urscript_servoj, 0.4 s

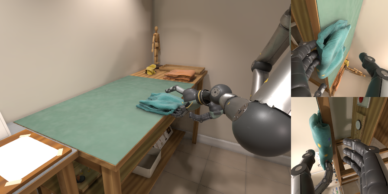R joints 21 32 -102 98 72 -21 -146, 455 -59 798, 93 28 -23, -23 0 -97, 64, tips 0 -66 148, 23 16 148, 0 16 148, -23 14 147. L joints 29 40 -89 117 53 -43 -144, 521 60 887, 88 -27 -39, 41 1 91, 89, tips 0 54 145, 23 -53 147, 0 -53 147, -23 -53 147. Torso joints 773. Base. Camera 256 780 1207, 46 -81 -36, -87 -49 -1
servoj([0.3610, 0.5651, -1.7888, 1.7164, 1.2572, -0.3614, -2.5448]) # right
rq_move(125) # right
set_thumb([0.000, -0.066, 0.148]) # right
set_index([0.023, 0.016, 0.148]) # right
set_middle([0.000, 0.016, 0.148]) # right
set_ring([-0.023, 0.014, 0.147]) # right
servoj([0.4984, 0.6996, -1.5604, 2.0481, 0.9222, -0.7567, -2.5120]) # left
rq_move(75) # left
set_thumb([0.000, 0.054, 0.145]) # left
set_index([0.023, -0.053, 0.147]) # left
set_middle([0.000, -0.053, 0.147]) # left
set_ring([-0.023, -0.053, 0.147]) # left
set_torso([0.773])
set_base([0.000, 0.000, 0.0000])

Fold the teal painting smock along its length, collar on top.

servoj([0.3445, 0.5465, -1.7582, 1.6906, 1.2596, -0.3471, -2.5519]) # right
rq_move(113) # right
set_thumb([0.000, -0.077, 0.144]) # right
set_index([0.023, 0.012, 0.146]) # right
set_middle([0.000, 0.012, 0.146]) # right
set_ring([-0.023, 0.011, 0.146]) # right
servoj([0.4988, 0.7002, -1.5601, 2.0490, 0.9220, -0.7572, -2.5120]) # left
rq_move(74) # left
